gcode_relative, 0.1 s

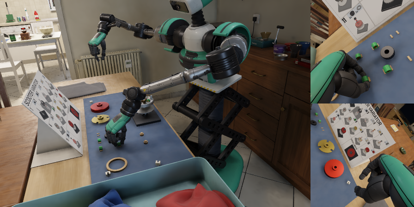R 490 -329 262, 0 0 -100, 94 34 0, 7, tips 15 31 124, 15 63 125, 6 43 74, -10 40 66, -21 39 59. L 633 145 28, -5 1 -100, -98 19 6, 3, tips 15 -33 124, 16 -60 126, 6 -44 75, -10 -40 66, -21 -39 60. Base. Camera 913 922 572, -47 -78 -43, -84 54 -6

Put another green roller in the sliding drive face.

T1 G91 G1 X0.0 Y0.0 Z0.0 A0.0 B0.0 C0.0 S6.8
T2 G91 G1 X0.2 Y0.0 Z1.1 A0.0 B0.0 C0.0 S0.0
